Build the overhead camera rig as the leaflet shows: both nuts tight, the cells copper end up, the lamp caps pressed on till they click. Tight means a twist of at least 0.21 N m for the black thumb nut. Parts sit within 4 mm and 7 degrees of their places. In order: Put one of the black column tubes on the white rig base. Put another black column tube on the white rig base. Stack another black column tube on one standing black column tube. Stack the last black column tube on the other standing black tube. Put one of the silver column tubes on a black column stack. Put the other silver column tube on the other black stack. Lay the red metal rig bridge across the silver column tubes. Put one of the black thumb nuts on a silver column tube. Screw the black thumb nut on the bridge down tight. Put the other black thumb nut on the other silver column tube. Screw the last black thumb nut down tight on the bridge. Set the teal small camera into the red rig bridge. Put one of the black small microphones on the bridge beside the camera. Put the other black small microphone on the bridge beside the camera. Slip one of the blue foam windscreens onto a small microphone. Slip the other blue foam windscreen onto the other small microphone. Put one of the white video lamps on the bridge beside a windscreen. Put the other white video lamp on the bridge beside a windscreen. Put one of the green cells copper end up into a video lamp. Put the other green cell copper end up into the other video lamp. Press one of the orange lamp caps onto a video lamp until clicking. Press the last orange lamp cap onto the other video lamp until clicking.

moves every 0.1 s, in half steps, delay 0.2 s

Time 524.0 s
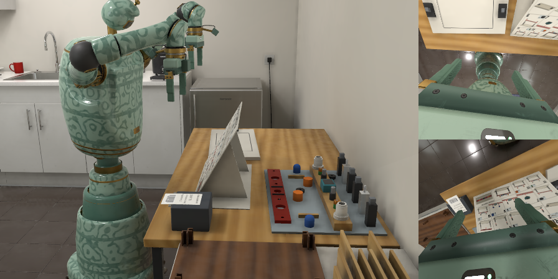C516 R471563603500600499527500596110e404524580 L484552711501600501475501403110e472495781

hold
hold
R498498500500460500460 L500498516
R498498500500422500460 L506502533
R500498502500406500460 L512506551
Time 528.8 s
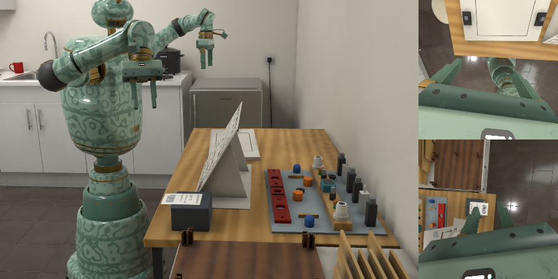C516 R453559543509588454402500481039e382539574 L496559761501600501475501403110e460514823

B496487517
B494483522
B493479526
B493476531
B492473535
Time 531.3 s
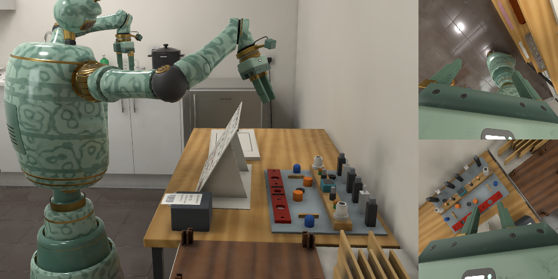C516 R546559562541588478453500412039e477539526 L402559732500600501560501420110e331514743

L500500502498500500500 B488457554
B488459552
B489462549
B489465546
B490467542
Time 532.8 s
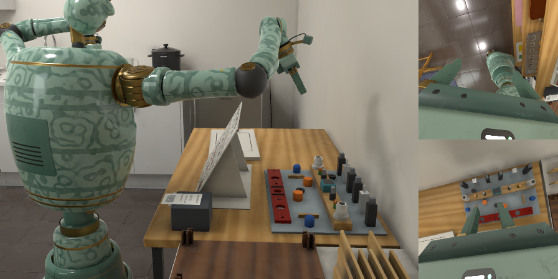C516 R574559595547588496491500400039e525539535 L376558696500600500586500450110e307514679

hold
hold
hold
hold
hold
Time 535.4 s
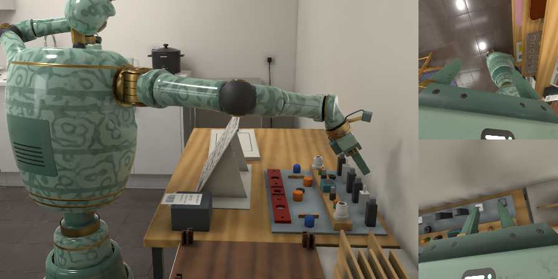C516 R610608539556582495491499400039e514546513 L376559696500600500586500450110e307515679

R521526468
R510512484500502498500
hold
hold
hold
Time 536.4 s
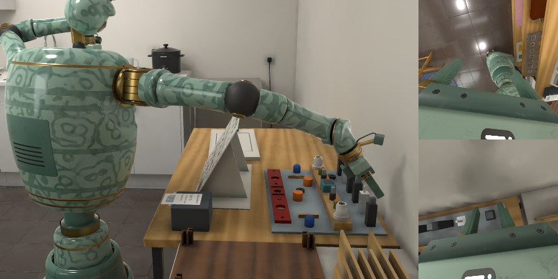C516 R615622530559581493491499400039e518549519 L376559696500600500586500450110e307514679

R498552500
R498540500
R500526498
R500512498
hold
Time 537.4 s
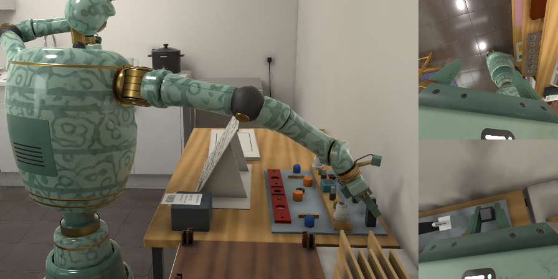C516 R615635530559581493491498400024e521553526 L376559696500600500586500450110e307514679

hold
hold
R498482500
R496460501
R486438513
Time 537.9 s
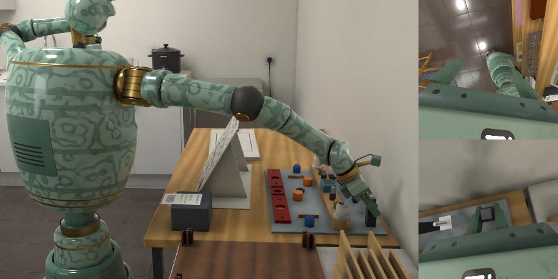C516 R615633530559581493491498400024e521552525 L376559696500600500586500450110e307515679

R476426531502498500500
R463420548
R454420560e473488454
R450418566e476494463
R450418568500498502500e483498477
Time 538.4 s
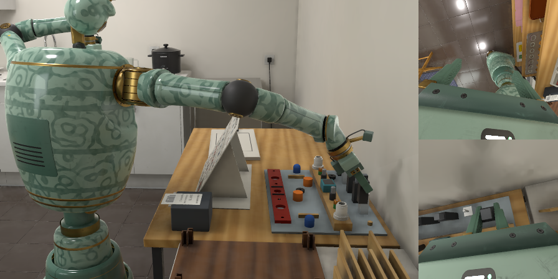C516 R608615539559580493491498400024e514546512 L376559696500600500586500450110e307515679

R450420566
R448422565
R448422567
R450422568
R449422570500498502500
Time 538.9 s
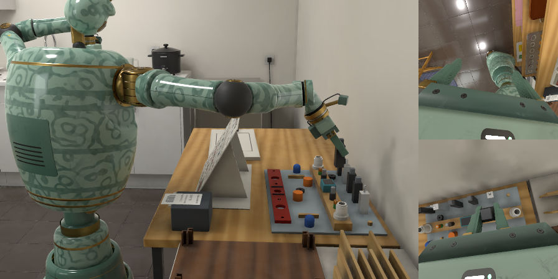C516 R596595555559580493491498400024e511546508 L376559696500600500586500450110e307514679

R447422569
R447426569
R445432571
R444438573500498502500
R442444574
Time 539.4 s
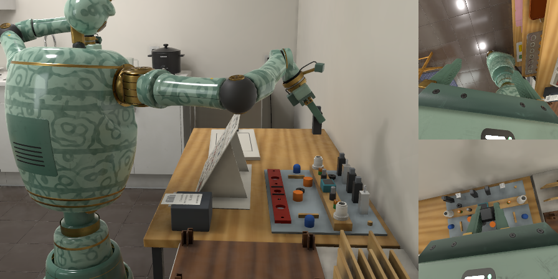C516 R582575573559580494492499400024e515544513 L376559696500600500586500450110e307514679

R440450575
R439456577
R439464579e526484569 Le498500500
R437472579
R434476580500498500500
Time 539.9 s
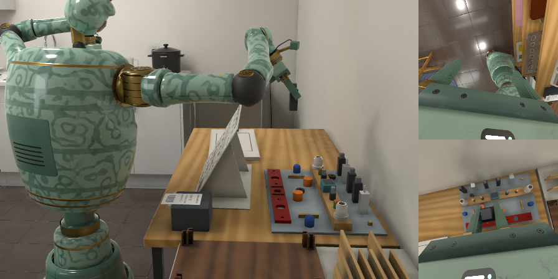C516 R566561594559581495492499400024e523542531 L376559696500600500586500450110e307514679

R432484582
R432490582
R431496584e501448577 Le500500500
R429502583e493434577
R429506585500500500500e487438583
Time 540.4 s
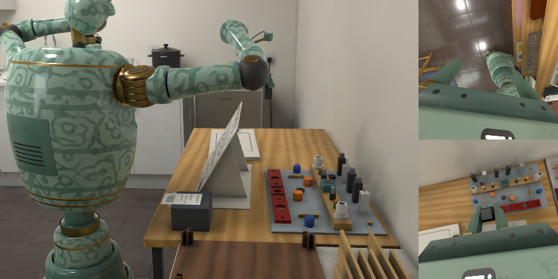C516 R548557617559581495493499400024e527533551 L376559696500600500586500450110e307514679

R427510585
R429512585
R431518584
R434524582
R437528579
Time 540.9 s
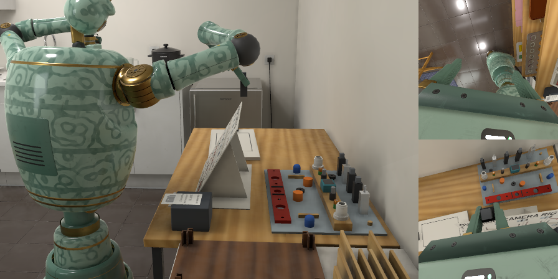C516 R531559638559580495493499400024e523522570 L376559696500600500586500450110e307514679

R440536573
R445544569
R452550566502496500500
R456558561e473546565
R460564558
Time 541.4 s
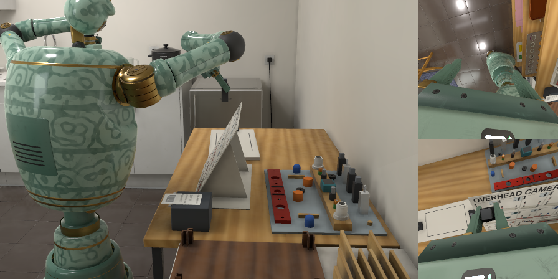C516 R514570660559581495494499400024e513523597 L376559696500600500586500450110e307514679

R466570553
R469576548
R473586543
R478592540501498502500
R483596535
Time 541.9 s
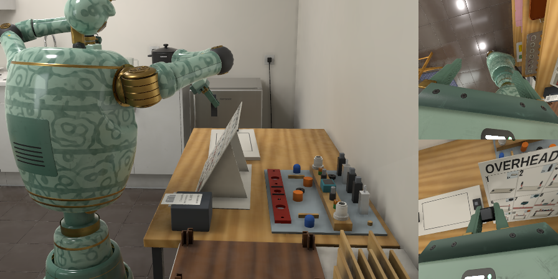C516 R505590673559580496494499400024e505537612 L376559696500600500586500450110e307514679

R486594530e477580519
R491576520502498500500
R495554511
R499526504
R502508500
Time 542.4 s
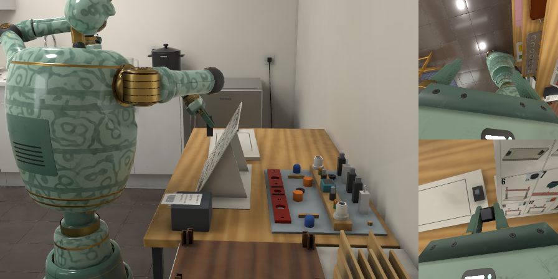C516 R502610680559581496495499400024e499552617 L376559696500600500586500450110e307514679

hold
hold
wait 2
B502501500
B506505500
B511511499
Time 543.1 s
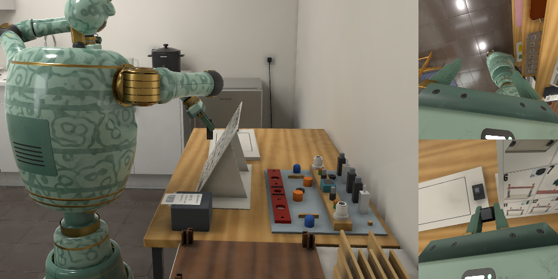C516 R502612681559581497495500400024e498554618 L376559696500600500586500450110e307514679

B515514498
B515513499
B511510499
hold
hold
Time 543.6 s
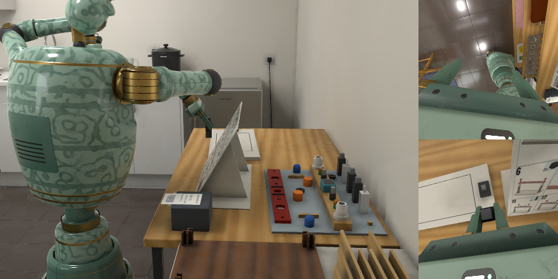C516 R501612689559581496495499400024e497554626 L374559705500600500586500449110e305514688

hold
hold
hold
R512506501
R527516500
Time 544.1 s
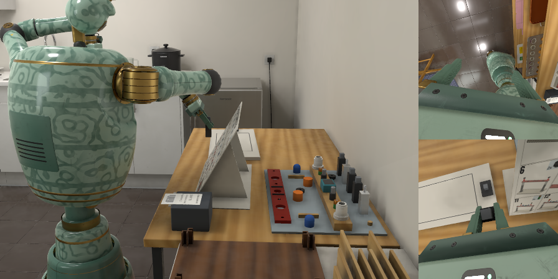C516 R501612689559581497495500400024e497554626 L374559705500600500586500449110e305514689

R545530501
R555538503
R549532504
R533522502
R516510500502498499500
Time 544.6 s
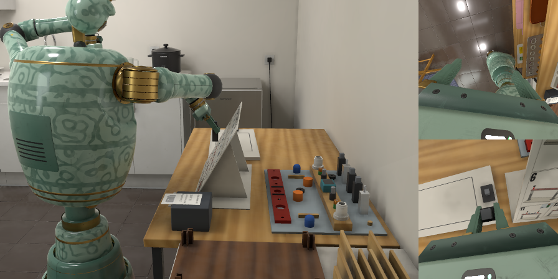C516 R509618690558581496494499400024e498558625 L374559705500600500586500449110e305514689

hold
hold
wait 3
R499498498
hold
hold
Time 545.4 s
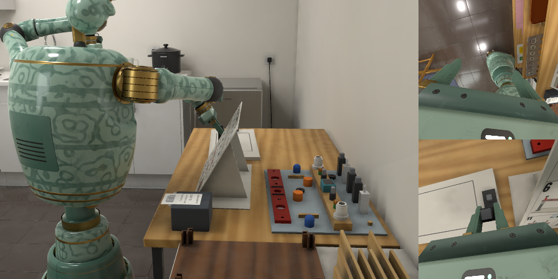C516 R514621690559581497495500400024e498560623 L374559705500600500586500449110e305514688

hold
R519498499
R538498497
R555502495501500502500
R559504494
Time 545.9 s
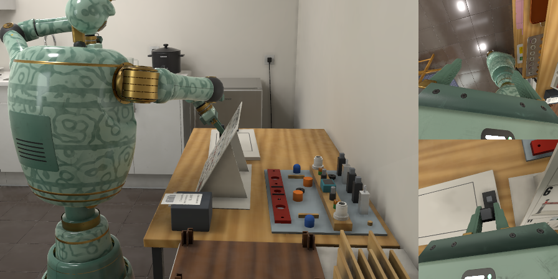C516 R517621690559581497495500400024e499560623 L374559705500600500586500449110e305514689

R545510495
R523514498
R508510500
hold
hold
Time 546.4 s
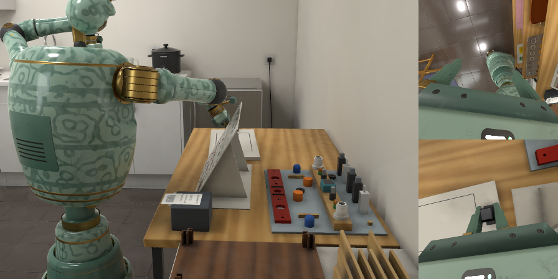C516 R528624689558581497495500400024e501562620 L374559705500600500586500449110e305514689

hold
R500500498
R500506500500496500500
R498510500498494500500
R498510500
R500508500
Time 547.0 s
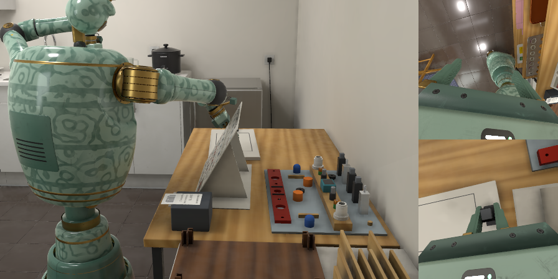C516 R528626689558581498498499400024e501563620 L374559705500600500586500449110e305514689

R498510500502500500500
R498510500
R498510500
R498510500
R498510500
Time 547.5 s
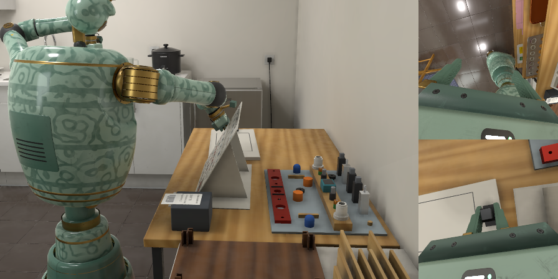C516 R528629689559581499498500400024e501564620 L375559705500600500586500449110e305514689

R498508500
hold
hold
R500500500
R500500500500500502515
R500500500500500500510
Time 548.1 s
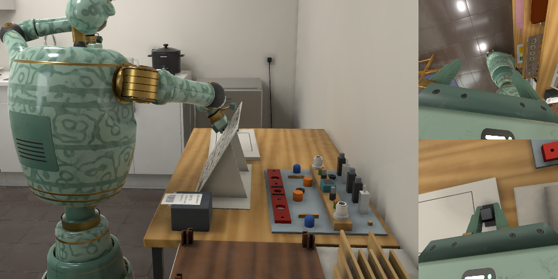C516 R528630689559581499498500400024e500565621 L374559705500600500586500449110e305514689

hold
hold
R500494498
R498480500
R498460500
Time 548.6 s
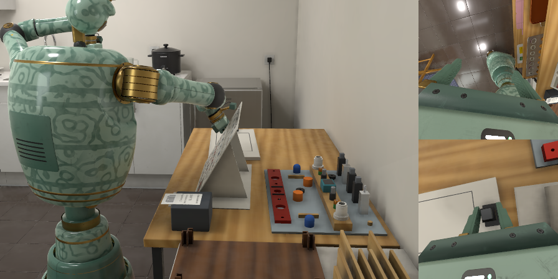C516 R528630689559581498498499400034e500565621 L374559705500600500586500449110e305514688

R500436498
R502416499e518452492
R511408499
R521404497500500500503
R538404495
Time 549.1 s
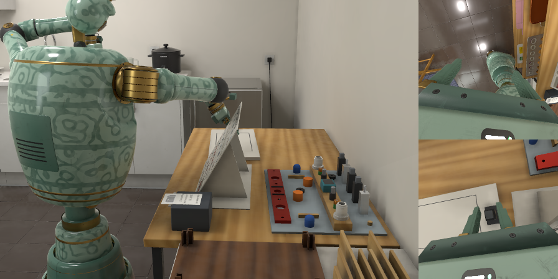C516 R528615689559581499498500400034e504556619 L374559705500600500586500449110e305514689

R552402497499502498500
R558408492
R560416484500502498500
R561434470501502496500
R560454457
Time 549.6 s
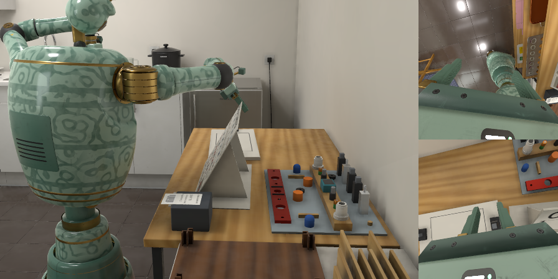C516 R540590688560580498497499400037e508544616 L374559705500600500586500449110e305514689

R560478443501500496500
R559498428e545496435
R560514416499502498500
R560524410499502498500
R561528406500502498500
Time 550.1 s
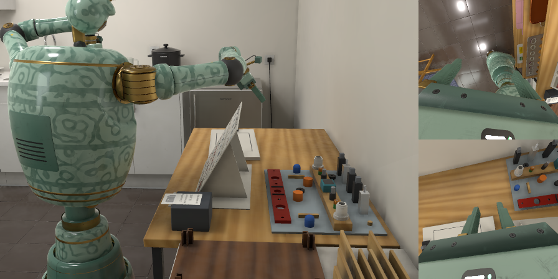C516 R554582675562579498497500400037e516542604 L374559705500600500586500449110e305514689

R561530406500502498500
R560528408500502498500
R561528406499502498500
R561528406499502498500
R559530405500502498500
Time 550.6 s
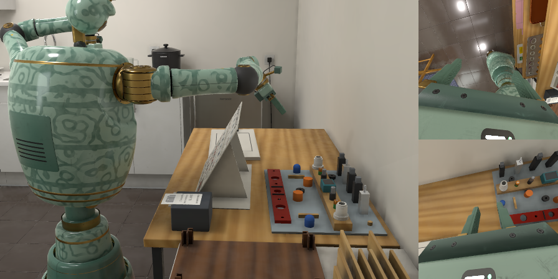C516 R571590651563577497495500400037e524546581 L374559705500600500586500449110e305514689

R558528407501502496500
R561528406
R559530405
R558530407500500498500e493498438
R558532407501502496500e491496444
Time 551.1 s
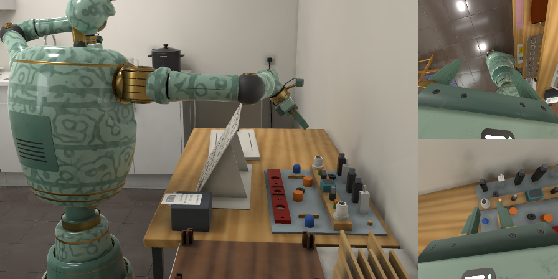C516 R589598623565576496494500400037e525550557 L374559705500600500586500449110e305514689

R556532407501502496500
R554534406
R555534404500502498500
R554536406501502496500
R554536408
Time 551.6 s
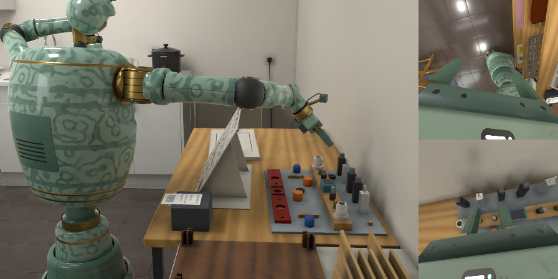C516 R602606600567574495493500400037e524550546 L374559705500600500586500449110e305515688

R551536410501502496500
R546532417
R535526435
R523518456500500498500
R512508478
